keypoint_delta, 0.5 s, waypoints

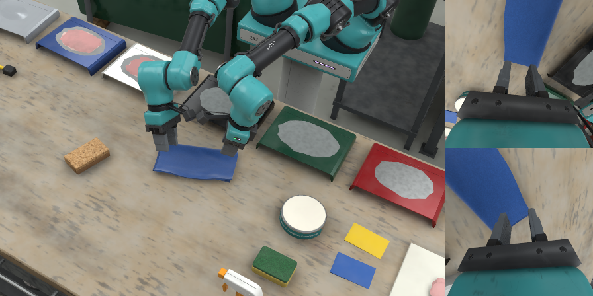R -102 1171 1034, 15 88 -45, -47 -34 -81, 35. L 67 1139 1005, -25 97 3, 11 0 99, 30. Camera 2131, 3 75 66, 100 -4 0

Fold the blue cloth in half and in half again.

R505494494510497493449527547 L568459497507503495525505495
